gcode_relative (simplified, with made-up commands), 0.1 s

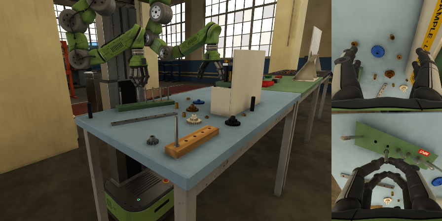R 187 -85 994, 1 -1 -100, 0 100 -1, 4, tips 19 -10 147, 18 9 147, -18 6 145, -18 -5 146. L 406 260 1009, 0 0 -100, 100 0 0, 126, tips 18 74 147, 18 -74 147, -18 -74 147, -18 74 147. Base. Camera 965 -683 1118, -68 68 -27, 72 70 -3

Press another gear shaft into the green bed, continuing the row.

T1 G91 G1 X-3.0 Y1.2 Z-0.5 A0.0 B0.0 C0.0 S0.0
